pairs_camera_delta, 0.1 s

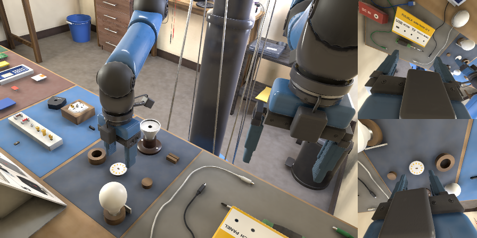R -150 95 713, -8 79 60, -82 -40 41, 58. L 158 64 421, -9 80 60, -95 -25 19, 94. Base. Camera 570, 9 -80 -60

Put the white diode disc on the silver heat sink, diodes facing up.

R: position x=-6 y=+10 z=-2 rotation rx=-0.3 ry=-0.2 rz=+0.2 | L: position x=+0 y=+0 z=+0 | base forward=+0 left=+0 turn_left=+0.0
